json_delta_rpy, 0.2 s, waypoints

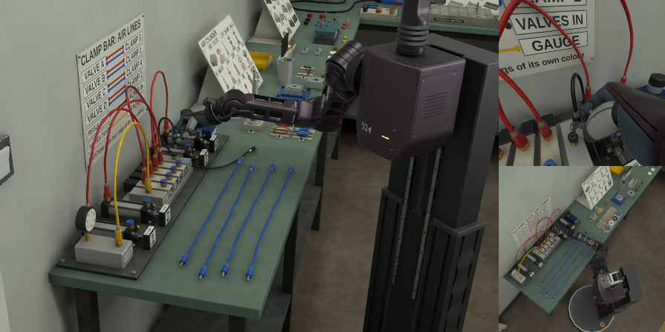R 306 -610 112, 70 4 -71, 7 -100 1, 1, tips 14 31 104, 13 52 105, 6 38 52, -9 36 47, -17 32 45. Base. Camera 1131 990 924, -50 -74 -45, -84 55 3

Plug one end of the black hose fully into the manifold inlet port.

{"arm": {"position": {"x": 6.4, "y": 6.3, "z": -4.7}, "rotation": {"roll": -3.4, "pitch": 0.6, "yaw": 0.0}, "grip": 0.00, "thumb": {"thumb_x": -0.6, "thumb_y": 16.5, "thumb_z": -6.8}, "index": {"index_x": 3.0, "index_y": -18.0, "index_z": -7.1}, "middle": {"middle_x": 0.0, "middle_y": -0.5, "middle_z": 0.4}, "ring": {"ring_x": -0.3, "ring_y": -0.1, "ring_z": -0.5}, "little": {"little_x": 0.7, "little_y": 0.0, "little_z": 0.4}}}
